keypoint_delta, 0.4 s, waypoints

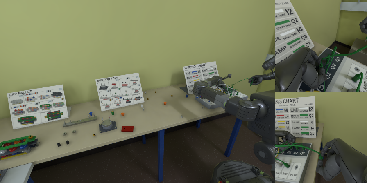R 1036 595 1164, -63 77 -7, -11 0 99, 2, tips 17 33 107, 19 56 108, 6 45 62, -10 43 56, -22 42 51. L 834 656 1193, 55 82 -15, -31 4 -95, 2, tips 19 -34 107, 18 -56 109, 6 -45 63, -10 -43 56, -22 -42 51. Base. Camera 1496, -3 46 89, 100 6 0

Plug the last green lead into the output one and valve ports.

R500500500500500505501500496t500503499i501495498m500499501r500500500l501499501 L499497501502498500500499491t499500499i500496498m500499507r500501505l501503505 B500500500
